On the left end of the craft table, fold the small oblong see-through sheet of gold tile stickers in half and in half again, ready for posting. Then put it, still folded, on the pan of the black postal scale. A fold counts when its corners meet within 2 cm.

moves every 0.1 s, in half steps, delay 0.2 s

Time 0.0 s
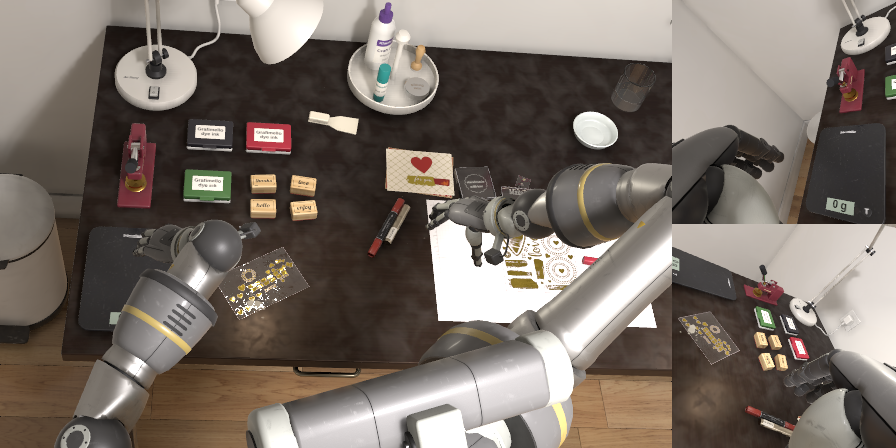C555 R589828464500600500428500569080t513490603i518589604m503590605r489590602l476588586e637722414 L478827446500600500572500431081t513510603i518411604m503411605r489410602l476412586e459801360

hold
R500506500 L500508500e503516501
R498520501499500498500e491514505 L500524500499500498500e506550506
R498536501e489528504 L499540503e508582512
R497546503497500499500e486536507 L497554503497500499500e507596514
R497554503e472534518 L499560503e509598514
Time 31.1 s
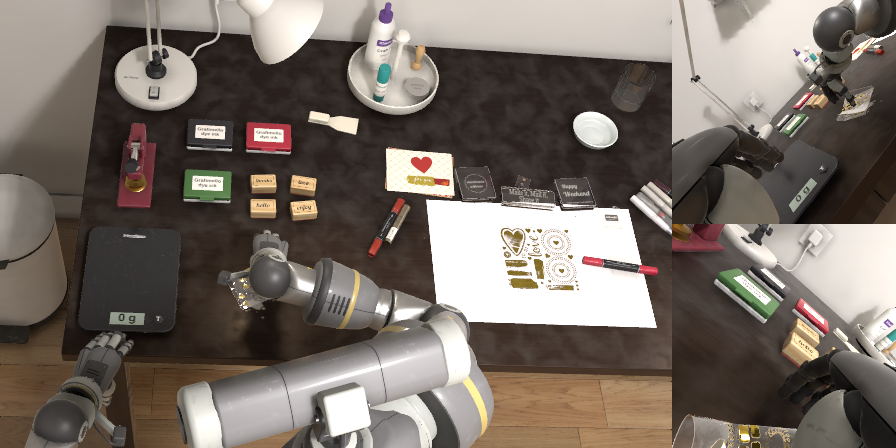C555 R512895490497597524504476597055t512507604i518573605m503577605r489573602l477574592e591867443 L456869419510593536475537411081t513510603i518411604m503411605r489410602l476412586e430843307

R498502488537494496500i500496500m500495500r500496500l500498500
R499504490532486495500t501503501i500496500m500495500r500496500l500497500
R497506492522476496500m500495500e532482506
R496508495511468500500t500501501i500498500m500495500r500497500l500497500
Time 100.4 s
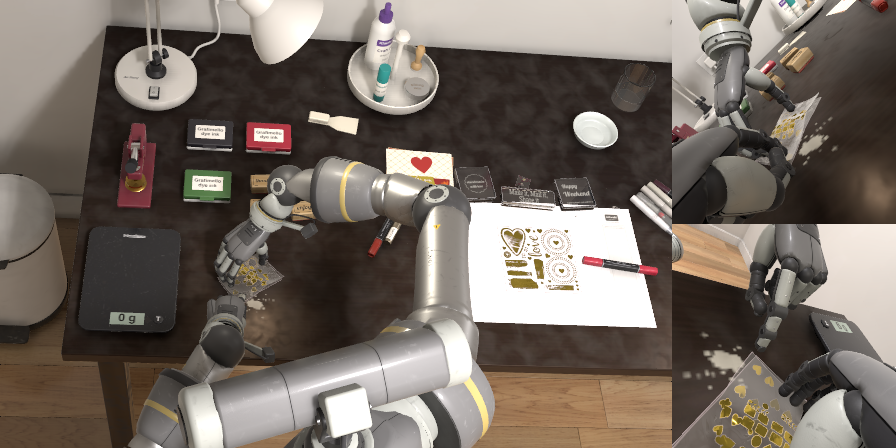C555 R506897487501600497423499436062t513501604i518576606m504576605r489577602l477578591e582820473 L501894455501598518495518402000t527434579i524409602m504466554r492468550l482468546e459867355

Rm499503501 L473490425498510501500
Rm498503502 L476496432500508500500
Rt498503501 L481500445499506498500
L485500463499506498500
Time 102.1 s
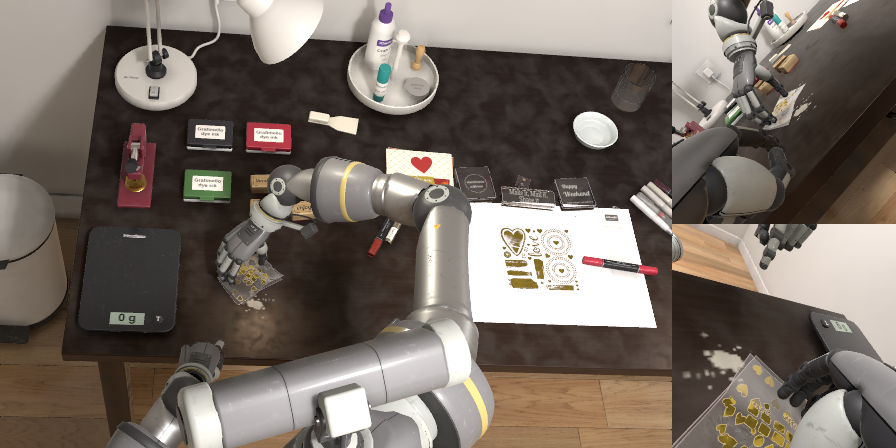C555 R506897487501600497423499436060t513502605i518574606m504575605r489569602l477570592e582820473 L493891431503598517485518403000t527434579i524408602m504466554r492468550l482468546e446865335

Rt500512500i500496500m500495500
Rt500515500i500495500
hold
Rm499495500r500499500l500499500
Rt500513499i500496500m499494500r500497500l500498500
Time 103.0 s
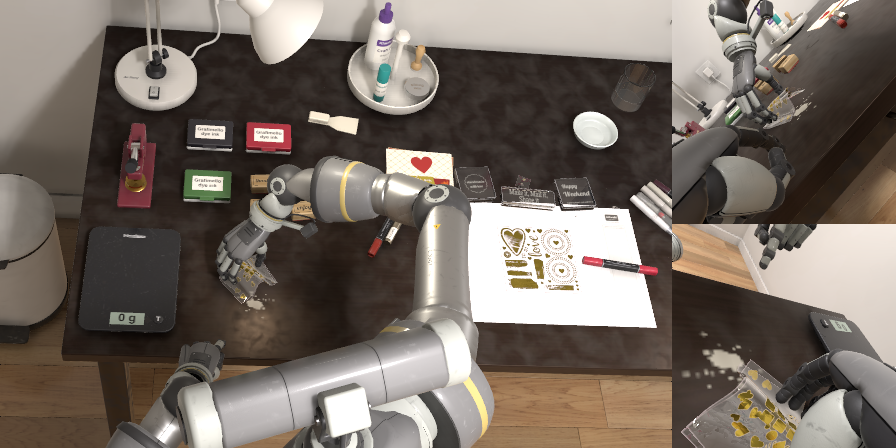C555 R506897487501600497423499436044t514511604i518567605m504570605r489566602l477567592e582820473 L493891431503598517485518403000t527434579i524408602m504466554r492468550l482468546e446865335

Rt499504500r500496500
Rl500498500
hold
Rt500510499i500497499m500495500r500498500
R504516499t500513499i500496500
Ri500496500m500495500l500499500
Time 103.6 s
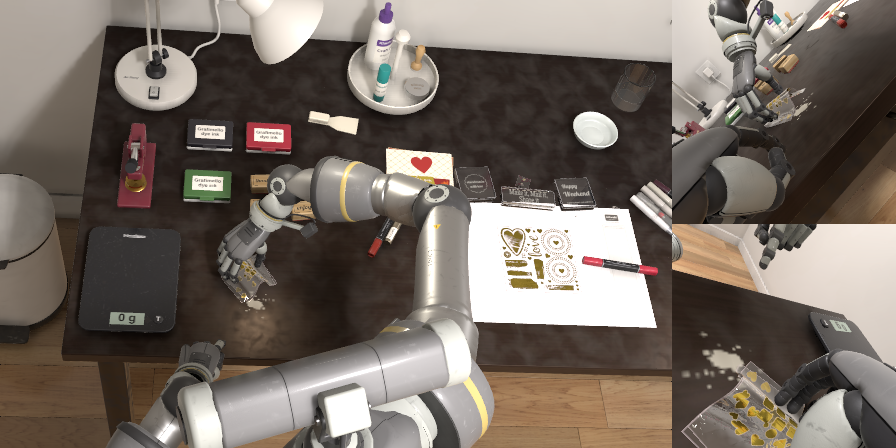C555 R506897487501600497423499436042t513511604i518565605m504567605r489562602l477563592e582820473 L493891431503598517485518403000t527434579i524408602m504466554r492468550l482468546e446865335

Rt500511499i500496500m500494500r500498500l500498500
R504514499t500509499i500495500m500494500r500497500l500497500
Rt500509499m500494500r500496500l500496500
R504512501i500496500m500494500r500496500l500496500
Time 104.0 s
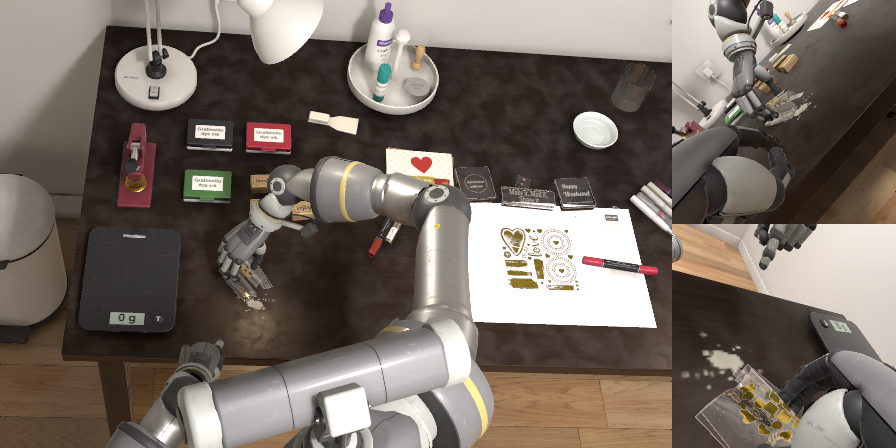C555 R506897487501600497423499436026t513522604i518560605m504562605r489559602l477561592e582820473 L493891431503598517485518403000t527434579i524408602m504466554r492468550l482468546e446865335

Rt500507499i500495499m500494500r500496500l500496500
R504510501t500507498m500494499r500497500l500497500
Ri500496499r500497500l500497500e496496501
Rt500506499i500497500m500496500
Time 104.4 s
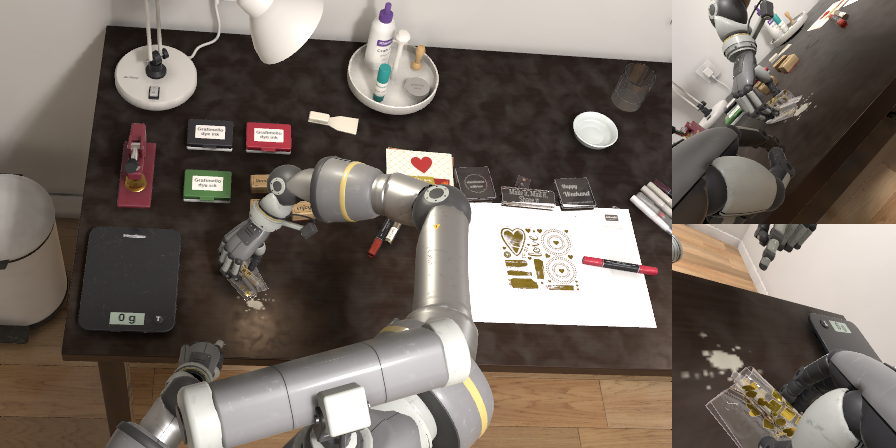C555 R506897487501600496423499436016t513527603i518555604m504557604r489554602l476556592e582820473 L492891431503598517485518403000t527434579i524408602m504466554r492468550l482468546e446865335

R503506501r500498500l501498500
R504506501502500499500i500497500m500497500r500498500l501498500
R504506501503500501500t500505499i500497500m500496500r500497500l500497500 L501502502
R502506499503500501500i500497500
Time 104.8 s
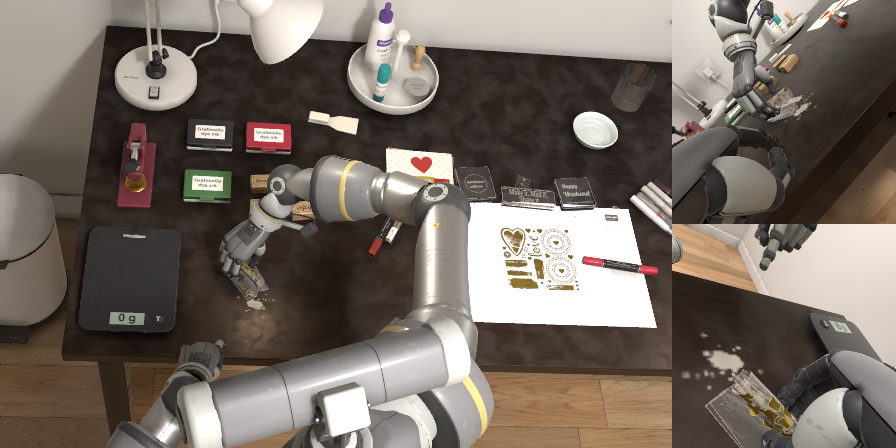C555 R506897487501600497423499436010t513530603i518553604m504554604r489552602l477553592e582819473 L492891431503598517485518403000t527434579i524408602m504466554r492468550l482468546e446865335

R502506499t501504499i500497500m500496500r500498500l500498500
Rt501505498i500497499m500496499r500498500l500498500
Ri500497499r500498500l500498500
Rt500504499r500498500l500498500
R503504501
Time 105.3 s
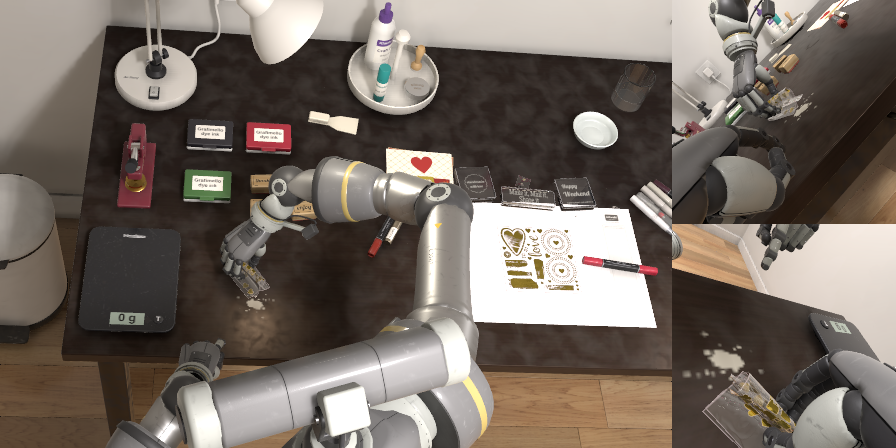C555 R506897487500600498423499436005t514533602i518550604m504551604r489547602l477549592e583819473 L493891432503598517485518403000t527434579i524408602m504466554r492468550l482468546e446865335

hold
R502502499t500504499
R502502499i499497500m500497500
R502502499501502497500r500499500l500499500
R503494497504512494500t500504499
R504486494509524490500t500505499i500496499m500497499r500498500l500498500
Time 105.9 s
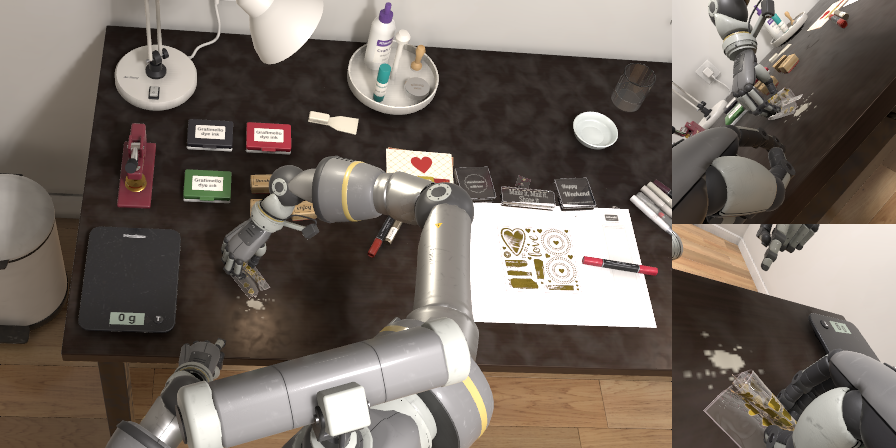C555 R506897487501600498423500436004t513533602i517549604m504550605r489547602l477549592e583819473 L493891432503598517485518403000t527434579i524408602m504466554r492468550l482468546e446865335

R504480492511530488500m500497499
R504478492511530488500t500504499
R504478492508530487500i500496499r500498499l500499500
R504480492505532485500t500505498e504468501
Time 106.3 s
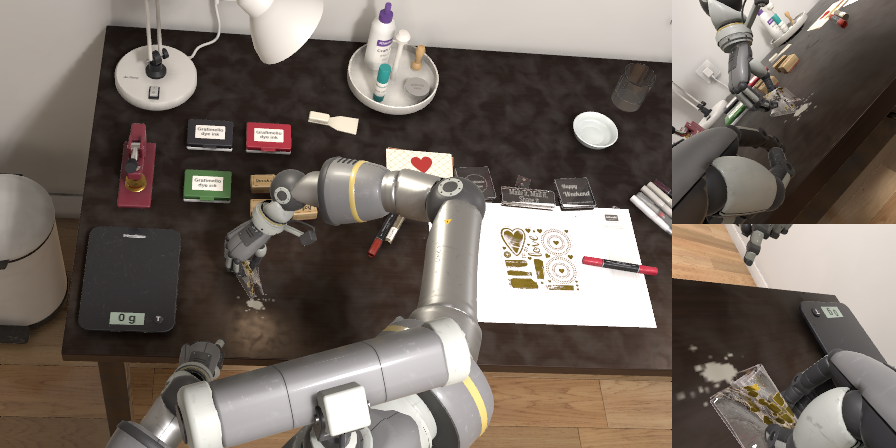C555 R508892485511599505411512456001t513535602i517548604m504548605r489546603l477547592e588813473 L493891432503598517485518403000t527434579i524408602m504466554r492468550l482468546e446865335

R504482492505532485500m500497499
R502484493505530485500l500499500
R504488494503530484500
R502490495503532484500
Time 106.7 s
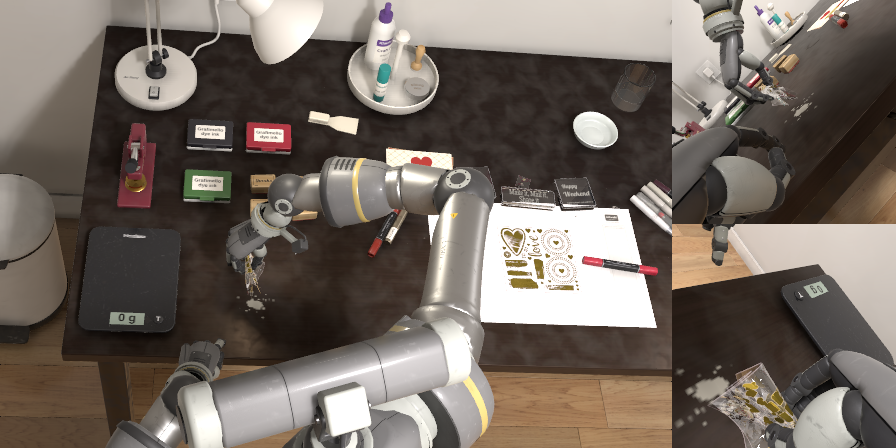C555 R509888484522597506406523476000t513535602i517548604m504547604r489545602l476546592e589807473 L493891431503598517485518403000t527434579i524408602m504466554r492468550l482468546e446865335

R502492495500532483500i500496499
R502494495500530483500
R502498495500530483500r501499500e482486504
R504502494498532484500
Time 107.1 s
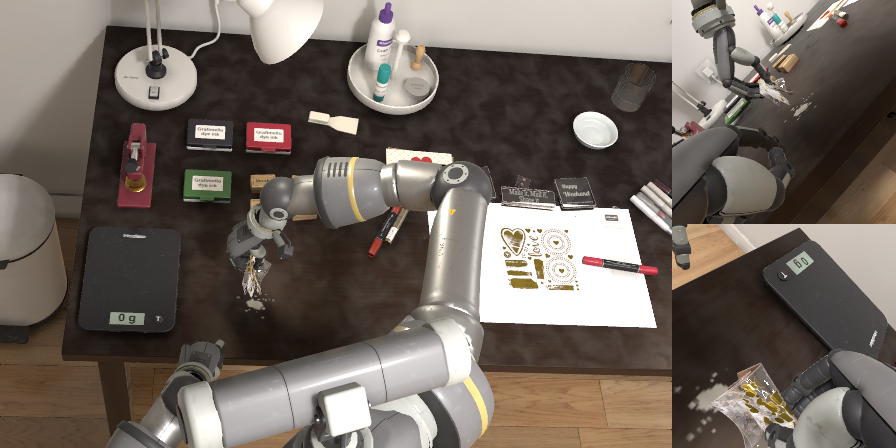C555 R510886483535594500406535499000t513535602i518548605m504547604r489545602l476545592e586804473 L493891432503598517485518403000t527434579i524408602m504466554r492468550l482468546e446865335

R505500496497532484500
R505500496497530484500
R505502496497530484500r500499500
R503504497497530484500e477492502
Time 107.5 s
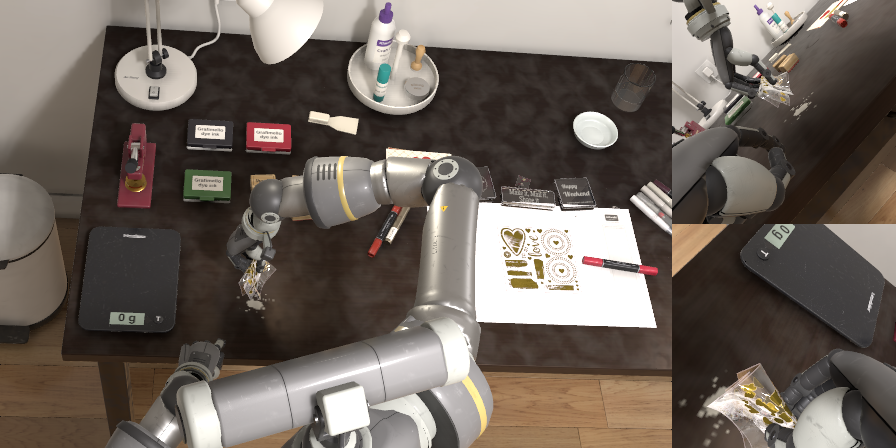C555 R511886481545589489414546520000t513535602i518547605m504547604r490545602l476545592e582803474 L493891432503598517485518403000t527434579i524408602m504466554r492468550l482468546e446865335

R505502496495530485500
R503500497493530486500
R505504496493532486500
R506502498493532486500
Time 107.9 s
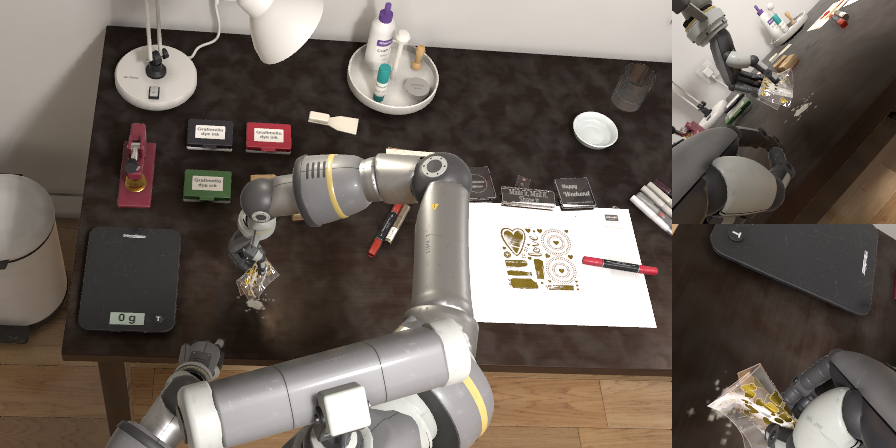C555 R512886480551582474427557537000t513535602i518547605m504547604r490544602l476545592e578802474 L493891431503598517485518403000t527434579i524408602m504466554r492468550l482468546e446865335

R508502497491530486500
R508502497490530489500
R508502497490530489500e490500501
R506502498490528489500e489498500
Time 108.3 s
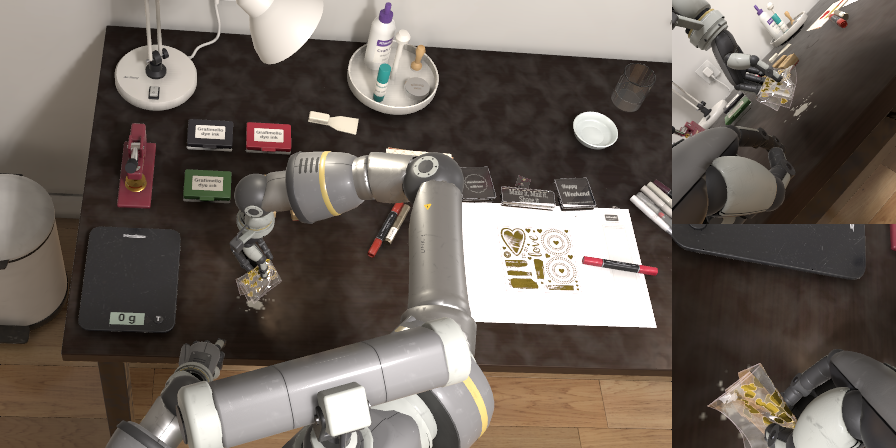C555 R514886479550574454446567550000t513535602i518547605m504547604r490544602l476545592e575803475 L493891432503598517485518403000t527434579i524408602m504466554r492468550l482468546e446865335

R503502497493518492500
R501500497
hold
hold
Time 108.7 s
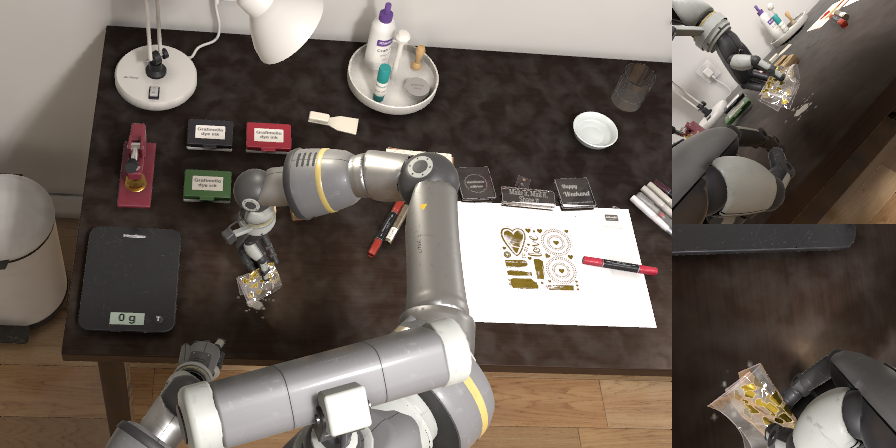C555 R515886478547569446454572552000t513535602i518547605m504547604r490544602l476545592e573803475 L493891432503598517485518403000t527434579i524408602m504466554r492468550l482468546e447865335

hold
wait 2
R501498502
hold
R500500500
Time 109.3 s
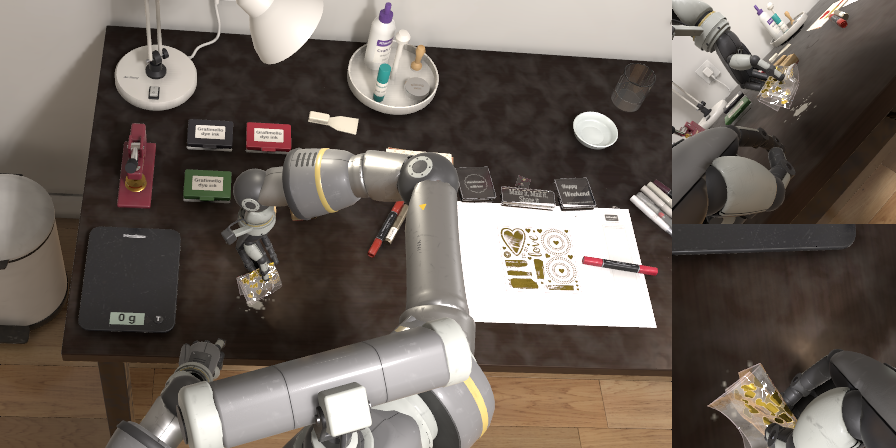C555 R514886478548569446454572552000t513535602i518547605m504547604r490544602l476545592e573803475 L493891432503598517485518403000t527434579i524408602m504466554r492468550l482468546e447865335

R500502500500502500500
hold
R497504503497500499500t500504499i500497499
R491514510492500496500t500503500m500499500
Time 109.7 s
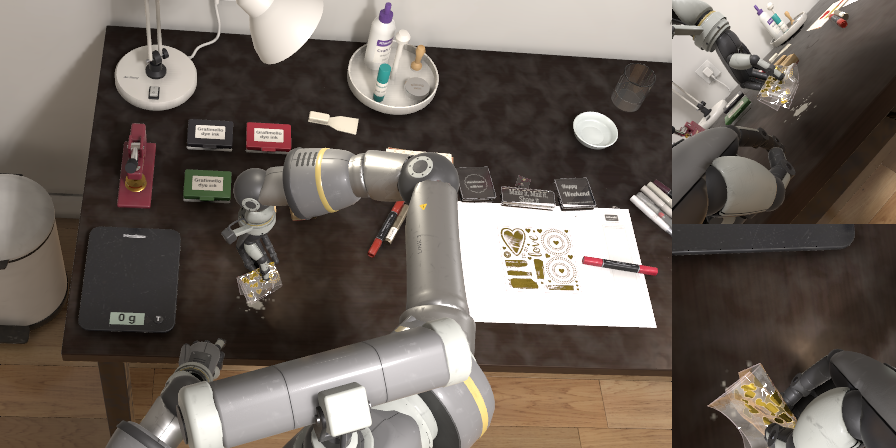C555 R514886478547569446455572553000t513535602i518547605m504547604r490544602l476545592e574803475 L493891432503598517485518403000t527434579i524408602m504466554r492468550l482468546e447865335

R484522516494500496500t500502500i500498499r500499500
R483524519500500500500l500499500
R483520519506500506500r500498500
R486518515514500510500
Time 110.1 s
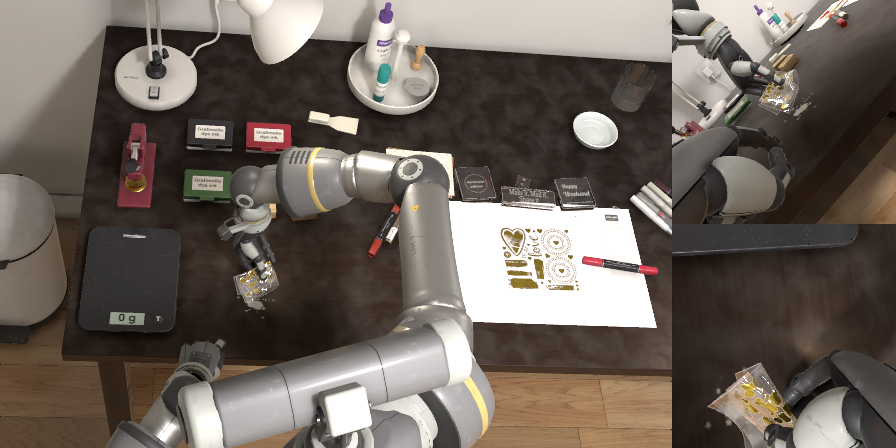C555 R512890481549567443456575550000t514534603i518548605m504547605r490544603l476545592e568806475 L492891432503598517485517403000t527434579i524408602m504466554r492468550l482468546e447865335

R488516515518500515500t500502500i500498500
R491514512521500518500
R494512508524500521500
R497510503527500522500i500497499m500498500r500499500l500499500
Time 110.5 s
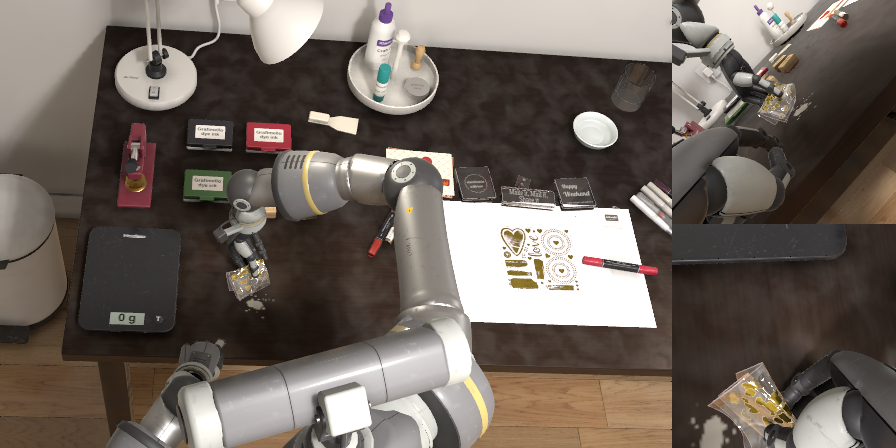C555 R509894485542576451450565558001t513534603i518548605m504547605r490543603l476544592e570807475 L493891432503598517485518403000t527434579i524408602m504466554r492468550l482468546e447865335

R498506501522500520500e538506499
R500504500510500511500
hold
Rm500498499
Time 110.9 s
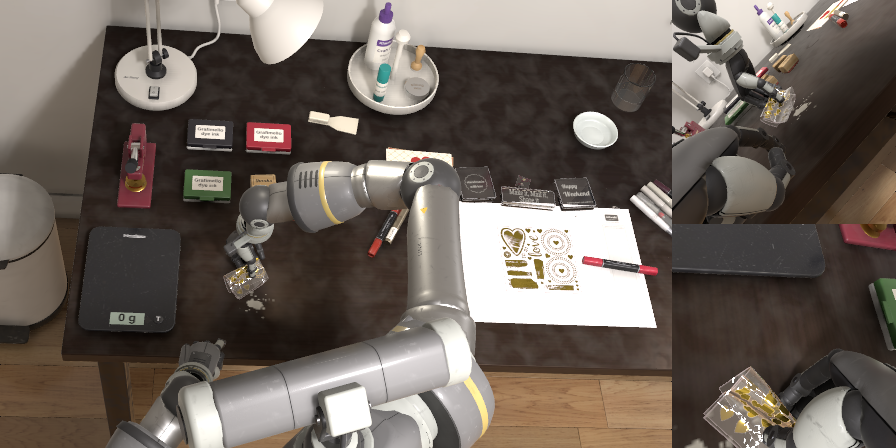C555 R508896486530589465442546567001t513533604i518547605m503546605r489543603l476543592e577807475 L493891431503598517485517403000t527434579i524408602m504466554r492468550l482468546e446865335

Rl501499500
R500502500506500504500
R501504497517500513500
R505504496524500521500r500499499
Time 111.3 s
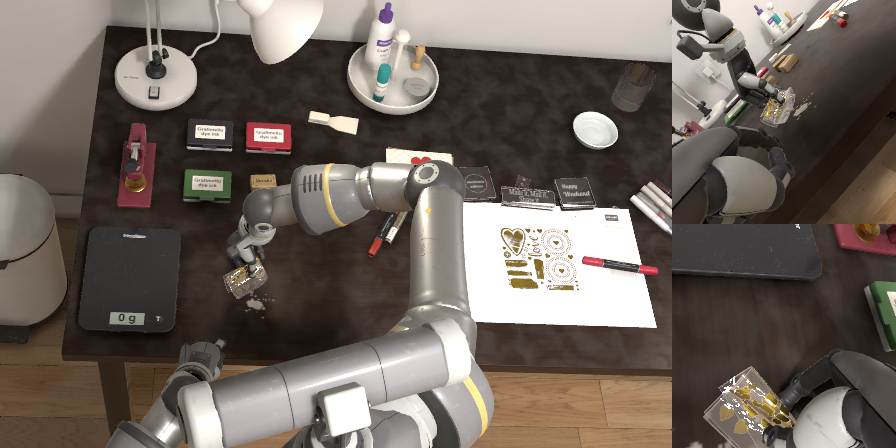C555 R508896486527591469440541569001t513533604i518547605m503546605r489542603l477543592e578807474 L493891432503598517485518403000t527434579i524408602m504466554r492468550l482468546e446865335

R505504496526500525500t500502500i499498500m500499500r500501499l500503500
R501506497528500524500t499498500i499501500m500503500r500506500l499508500
R499508498528500524500t499497500i500502500m500504500r500507500l500506500
R500508500525500523500t500497500m500504500r500507499l500506500
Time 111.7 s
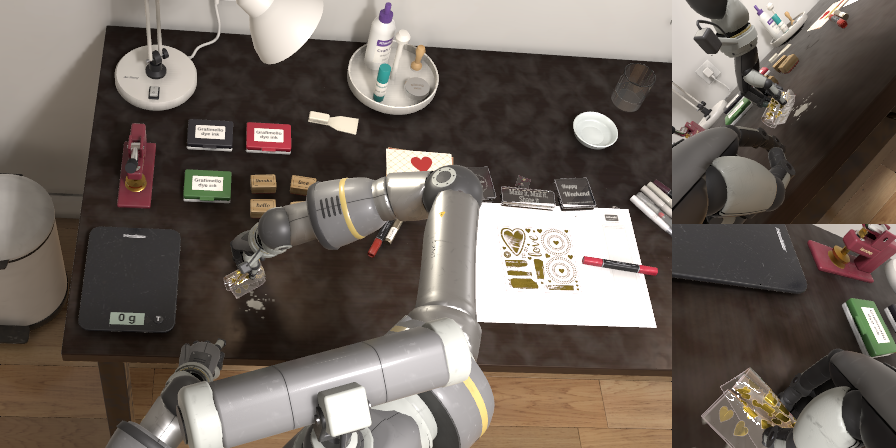C555 R508897486512598486436519574003t513532604i517548605m503547606r489545603l477546592e586809473 L493891431503598517485518403000t527434579i524408602m504466554r492468550l482468546e446865335

R503506501522500520500t500495500i500505500m500504500r500505499l500506500
R501506502521500516500i500503500r500503500
R499506503517500513500t501493500i500505500m500505500r500505500l500506500
R499506504513500512500i500503500m500503500r500503500l500503500
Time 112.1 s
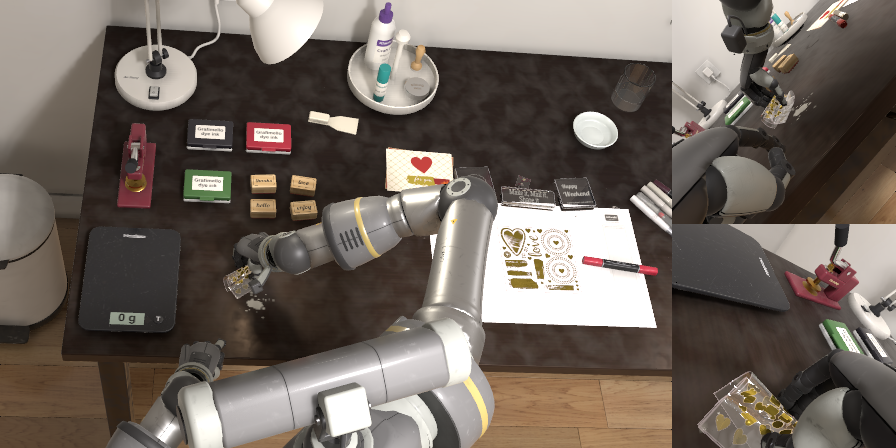C555 R507897486497600503434496575013t512527604i518553605m503552605r489552602l477553592e592813471 L493891431503598517485518403000t527434579i524408602m504466554r492468550l482468546e446865335

R499506504510500509500t501493501i500505500m500505500r500505500l500505500e504506499
R501504502510502509500m500503500r500503500l500503500
R500504500515502514500t501493501i500504500m500504500r500504500l500504500
R504504499521500518500t501494500i500501500l500503500
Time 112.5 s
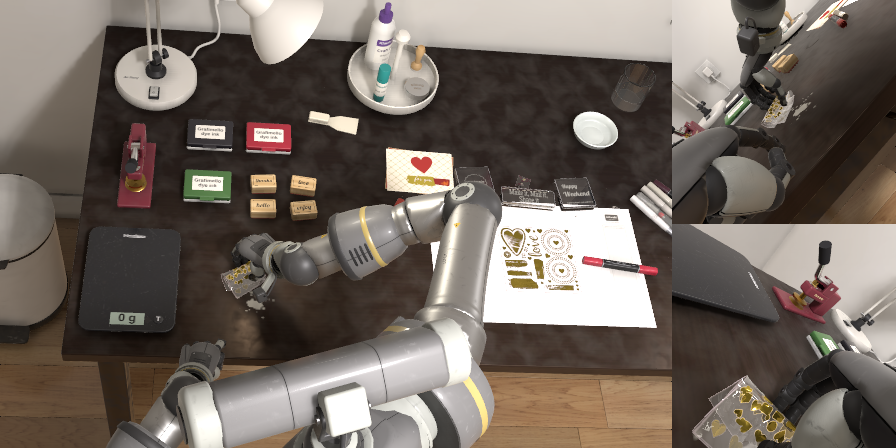C555 R506896487488598514436482574025t512521604i518559605m503557605r489557602l477559592e594815471 L493891431503598517485518403000t527434579i524408602m504466554r492468550l482468546e446865335

R504504499524500519500t501493500i500501500m500503500r500503500l500503500
R504504499524500519500t501494500
R505504496524500521500m500501500
R507506495524500521500t501499501i500499500m500499500r500498500l500499500
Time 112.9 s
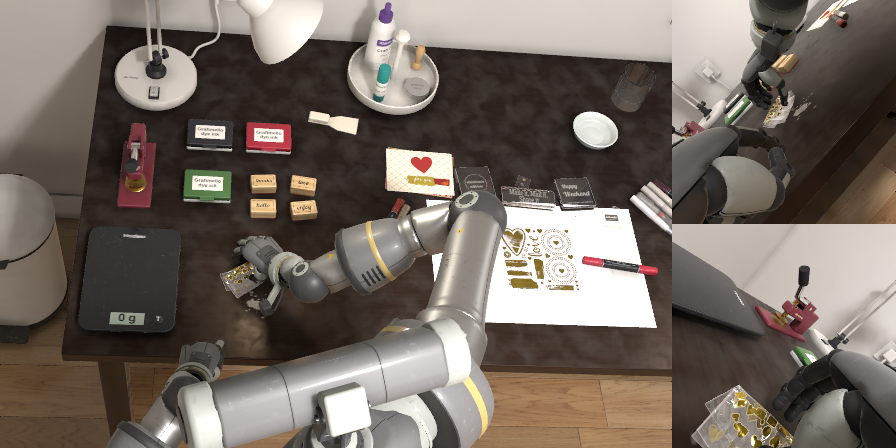C555 R506895487473592530440460569030t512517604i518560605m503560605r489561602l477562592e597820469 L493891431503598517485518403000t527434579i524408602m504466554r492468550l482468546e446865335

R507506495524502521500t501505500i500496499m500498499r500495500l500495500
R505506496521502518500t500499501i500499500m500499500r500499500l500499500e493520498
Rt500499501i500499500m500499500r501500500l500499500
Ri500501500r500502500l500502500
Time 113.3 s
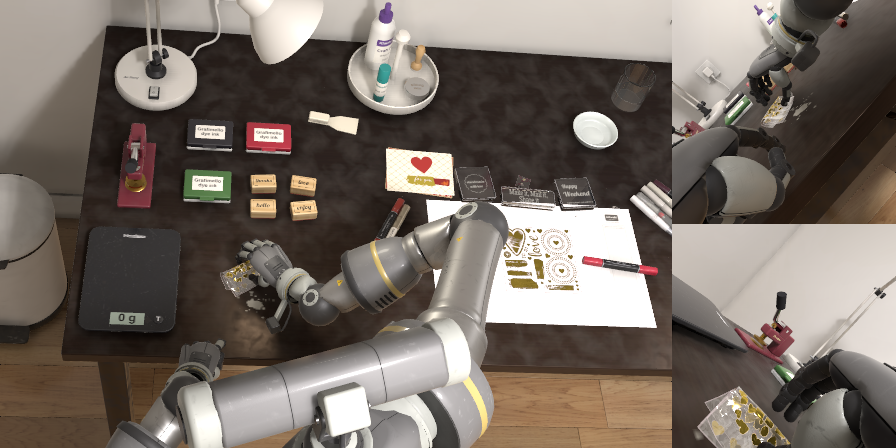C555 R507895486462582543447443562023t513522604i518558605m503559605r489557602l477559592e598824468 L493891431503598517485517403000t527434579i524408602m504466554r492468550l482468546e446865335

R501506502500500500500t500497501
hold
Rt500496500m500501500
Rm501500500
Rm500499500
R503506501502502499500t500500501i500499500m500497500r500498500l500497500
R504508499504508501500t500499501i500500501m499500500r500495500l500495500
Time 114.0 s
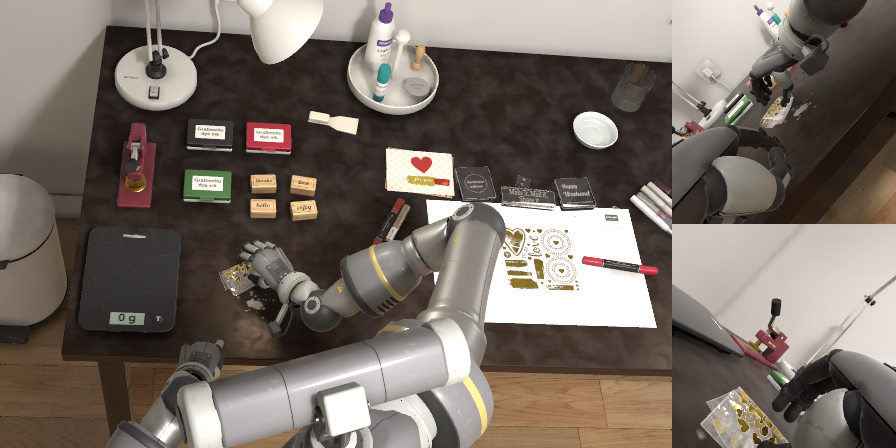C555 R507895486461581544447441561024t513522604i518559605m504559605r489559602l477561592e598825468 L493891432503598517485518403000t527434579i524408602m504466554r492468550l482468546e446865335

R505508496505512502500i500499500r500494500l500494500
R505508496503514503500t500499500i500499500m500498500r500499500l500499500
R503508497500514500500t500502501i500495500m500495500r500498500l500497500
R502508499492512494500i500495500r500498500
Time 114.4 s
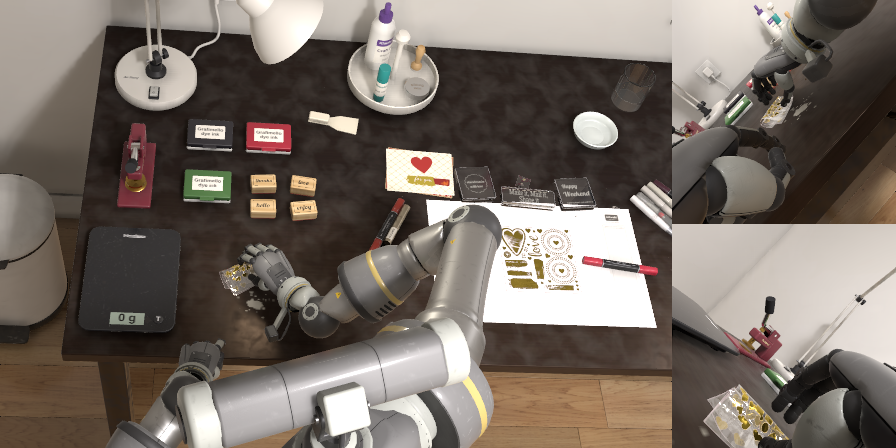C555 R508895486462579549453438563020t513525604i518558605m503558605r489554602l476556592e596827468 L493891432503598517485518403000t527434579i524408602m504466554r492468550l482468546e446865335

R501506502485510488500i500495500m500496500r500497500
R500506506477506483500t500498501i500498500m500499500r500495500l501496500
R498506507472502480500i500499500m500499500
R496506508469500479500t499496501i500499500r500501500l500501500
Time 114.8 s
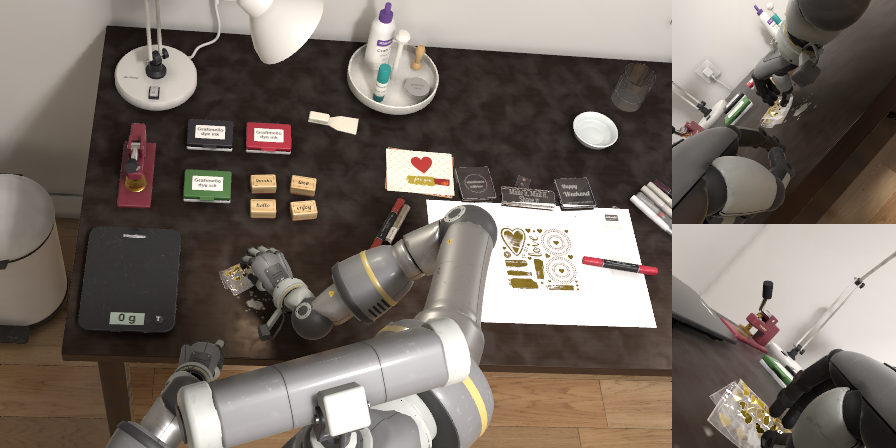C555 R508896486472586542453449572009t513531604i518553605m503552605r489552602l477553592e595826468 L493891431503598517485518403000t527434579i524408602m504466554r492468550l482468546e446865335

R496506508469500479500t499494501r500502500e494472508
R498508507468500482500
R498510507466500482500t499492501r500501500
R500512506467500480500t499492502
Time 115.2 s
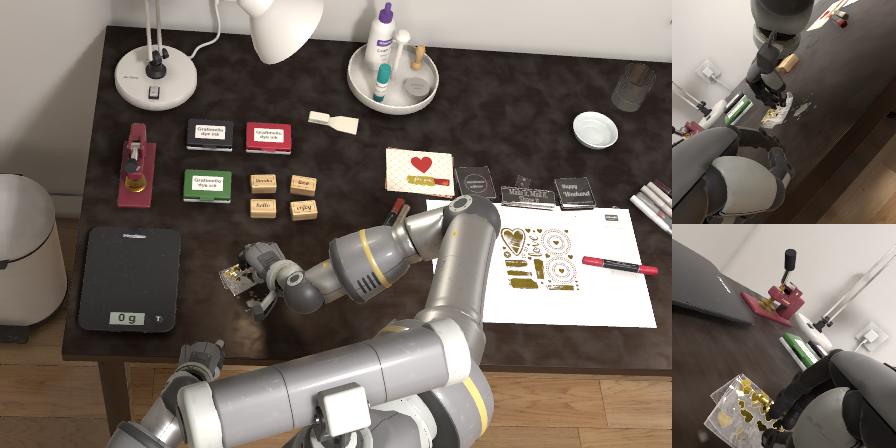C555 R508897486486597518447477582008t513531603i518551605m503552605r489552602l477554592e594820470 L493891431503598517485518403000t527434579i524408602m504466554r492468550l482468546e446865335

R498512505469498479500t499490502i500503500m500502500r500502500l500501500
R498514505475498483500
R499516503483500489500t499491501i500505501m501503501
R502514499491500493500m501504502
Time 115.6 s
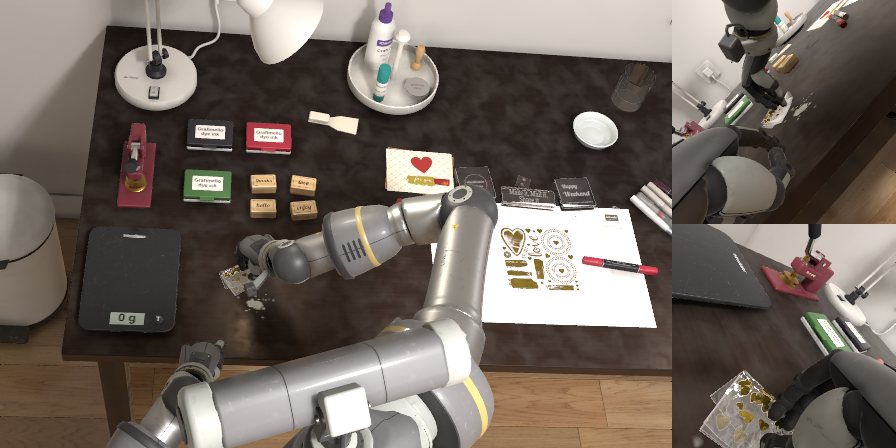C555 R507897487498600499445500584012t513525605i518550604m503551604r489553602l476555592e592816471 L493891431503598517485518403000t527434579i524408602m504466554r492468550l482468546e446865335

R502514499i500506502
Rt499496501i500506502m500504502
Rt500498500i500507502m500505502
hold
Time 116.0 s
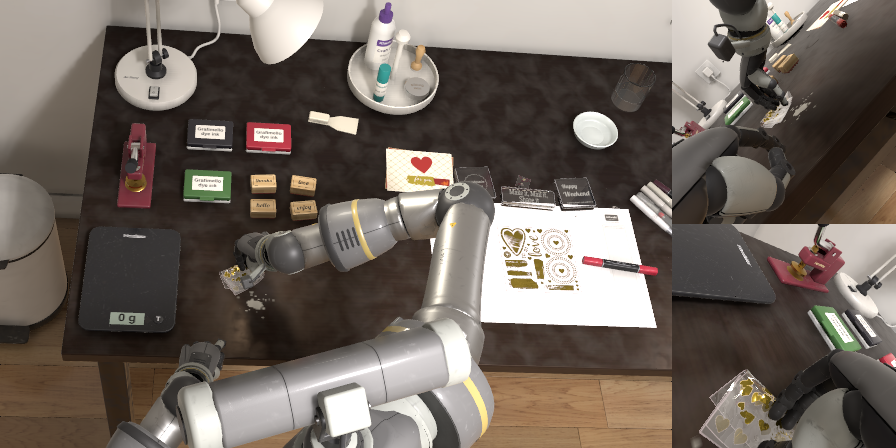C555 R507897487500600497445502584016t512522605i517550604m504551604r489553602l476555592e591816472 L493891431503598517485518403000t527434579i524408602m504466554r492468550l482468546e446865335

Rt500499500i500508502m500505502
hold
Rt501502500i500503501m500502501r500497500l500497500
Ri500502501r500494500l500495500
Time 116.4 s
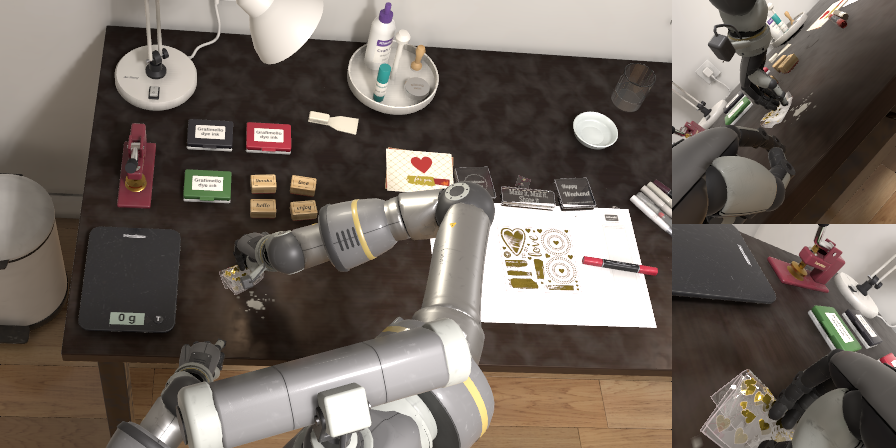C555 R507897487500600497445503584016t512523605i517551605m504552604r489554602l476555592e591816472 L493891431503598517485518403000t527434579i524408602m504466554r492468550l482468546e446865335

R503514501500500500500r500495500e494498502
R503512501503500503500i500503501r501500500l501500500
R501512502505500502500t501500500i500505501m500504501r500506500l500506500
Rt500499500i501506501m500505501r500507500l500507500
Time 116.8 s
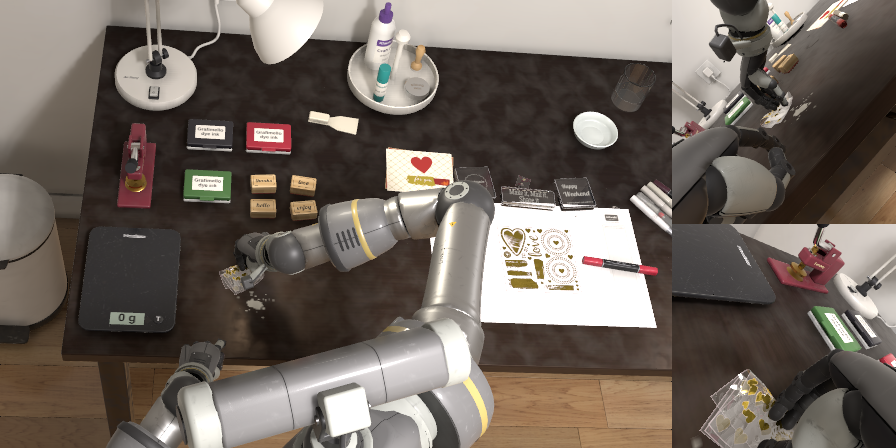C555 R507897487498600498445501584015t512523605i517550605m504552604r489550602l477550592e591815472 L493891431503598517485518403000t527434579i524408602m504466554r492468550l482468546e446865335

R501512504i501506501m500505501r500506500l500506500
R501514504496502495500i501506501m499505501
R501514502494502496500t500497500i500507501m499505501r500502500
R501514502497500497500i500508501
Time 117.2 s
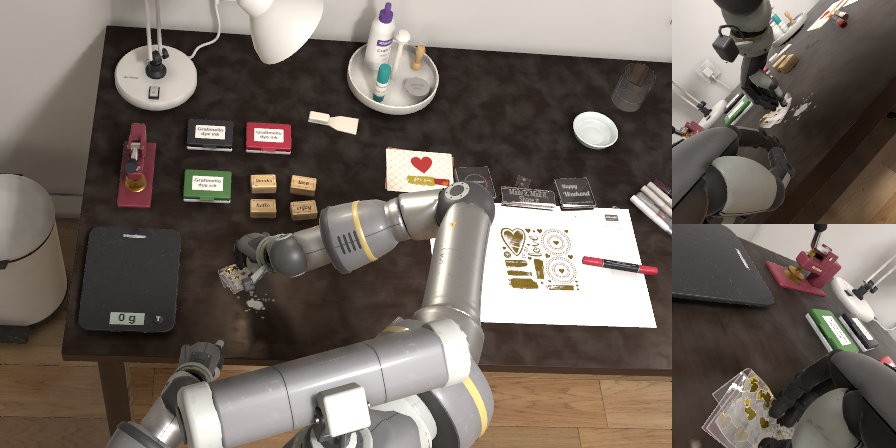C555 R507897487498600498446501584016t512524604i518552604m504554604r490556602l477558592e590815472 L493891431503598517485518403000t527434579i524408602m504466554r492468550l482468546e446865335

Rm500505502
Rt501496501i500509502m500505502
Rm500506502
R503512501505500502500i501509502
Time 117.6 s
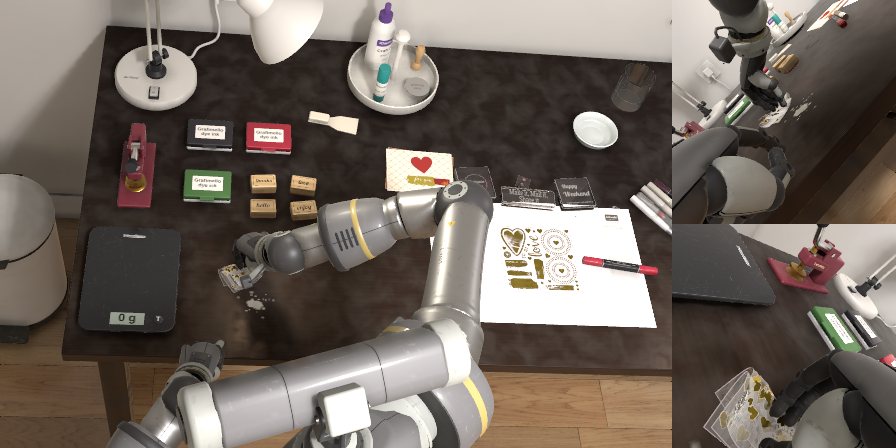C555 R507897487499600497445502584017t513524604i517553604m503555604r490557602l477558592e590815472 L493891431503598517485518403000t527434579i524408602m504466554r492468550l482468546e446865335

R503508497519500510500t500496501i501510502m500506503
R504506494527502516500t500495501i501510502m500506503r500501500l500501500
R505504496530506519500t500494501i500506501
R505504496529510517500t500494501i500499500m500503500r500501500l500502500
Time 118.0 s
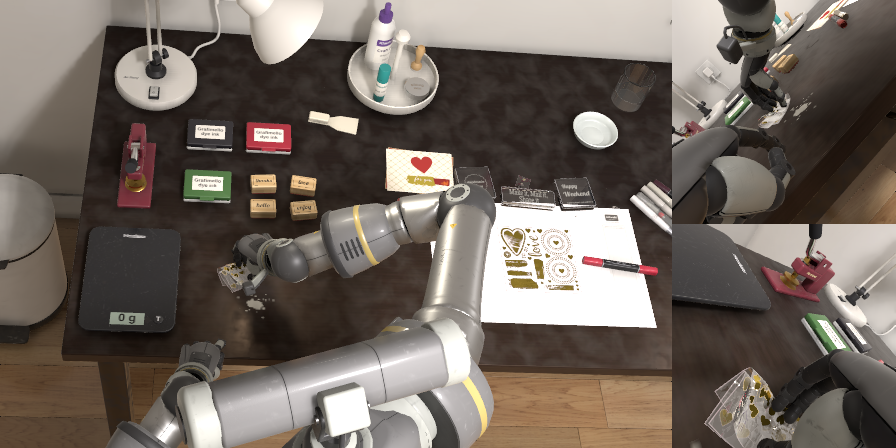C555 R507896487490599512447484583027t513523604i518564606m503561607r489558602l477559592e592818471 L493891431503598517485518403000t527434579i524408602m504466554r492468550l482468546e446865335

R505504496529516515500t500494501i499495499m500498499
R504506499519518512500t500494501i500494499m500497498
R503508501504518505500
R501510504489514500500m500498499e486496503
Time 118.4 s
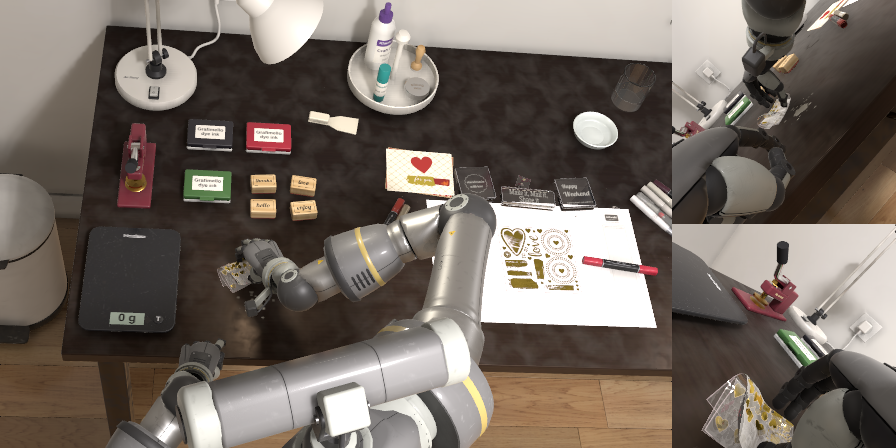C555 R507895487482594529459466585025t513521605i518559606m503560606r489558602l477560592e593823470 L493891431503598517485518403000t527434579i524408602m504466554r492468550l482468546e446865335

R500512506476506493500
R499514509468502488500t500494500
R499516509466500487500
R498516505470500487500
